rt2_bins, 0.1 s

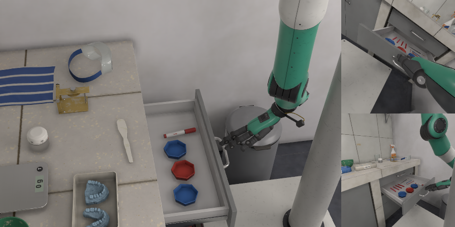R 17 -244 509, 1 0 -100, 100 0 1, 34, tips 71 129 92, 38 177 120, 6 189 125. Camera 559 951 1927, -12 -70 -70, -99 16 1

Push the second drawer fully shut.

0 129 128 126 128 128 128 180 128 128 128 128 128 128 128 128 128
